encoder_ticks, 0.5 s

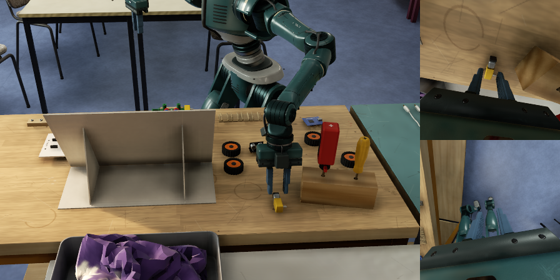R joints 85 53 -67 127 -80 107 -104, 342 -191 204, 0 0 -100, -1 -100 0, 30. L joints 68 87 -81 60 -92 68 -142, 356 727 51, 9 18 -98, -89 45 0, 30. Torso joints 404. Base. Camera 1021 1509 844, -43 -73 -54, -86 51 0
3021,2647,1285,3497,1138,3263,865,30,2817,3035,1123,2733,1005,2823,436,30,404,0,0,2048

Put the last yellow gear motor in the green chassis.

3021,2647,1285,3497,1138,3263,865,30,2793,3025,1111,2721,1022,2791,428,30,404,0,0,2048
